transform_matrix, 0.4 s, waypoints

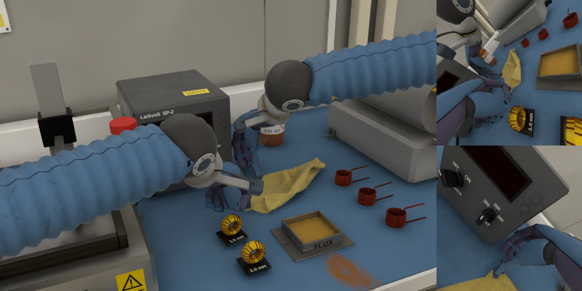R 885 -33 26, 6 1 -100, 99 10 6, 34, tips 15 17 144, 23 66 143, 6 66 142, -11 67 138. L 736 80 9, 4 -4 -100, -77 63 -5, 0, tips 35 -90 107, 30 -118 142, 6 -31 68, -9 -29 62. Camera 144 291 463, 86 -29 -43, -35 -94 -5
right matrix: -0.100 0.993 0.062 0.885 0.995 0.099 0.006 -0.033 0.000 0.062 -0.998 0.026; gripper: 0.034; thumb: 0.015 0.017 0.144; index: 0.023 0.066 0.143; middle: 0.006 0.066 0.142; ring: -0.011 0.067 0.138
left matrix: -0.631 -0.775 0.042 0.736 -0.776 0.630 -0.035 0.080 0.001 -0.054 -0.999 0.009; gripper: 0.000; thumb: 0.035 -0.090 0.107; index: 0.030 -0.118 0.142; middle: 0.006 -0.031 0.068; ring: -0.009 -0.029 0.062

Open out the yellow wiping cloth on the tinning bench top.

right matrix: -0.100 0.993 0.069 0.885 0.995 0.099 0.008 -0.033 0.001 0.070 -0.998 0.015; gripper: 0.033; ring: -0.011 0.066 0.138
left matrix: -0.630 -0.776 0.028 0.736 -0.777 0.630 -0.020 0.080 -0.002 -0.034 -0.999 0.005; index: 0.029 -0.115 0.143; middle: 0.006 -0.030 0.068
